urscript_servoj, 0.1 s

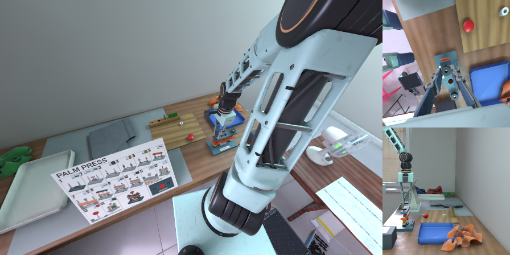R joints 40 19 23 128 -12 35 -108, 376 -117 163, 0 0 -100, 98 19 0, 26. Torso joints 406. Base. Camera -6 119 736, 62 -13 -78, -21 -98 0
servoj([0.6927, 0.3275, 0.4042, 2.2416, -0.2175, 0.6071, -1.8908])
rq_move(207)
set_torso([0.406])
set_base([0.000, 0.000, 0.0000])

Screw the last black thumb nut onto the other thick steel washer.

servoj([0.6918, 0.3314, 0.4021, 2.2421, -0.2201, 0.6028, -1.8896])
rq_move(254)
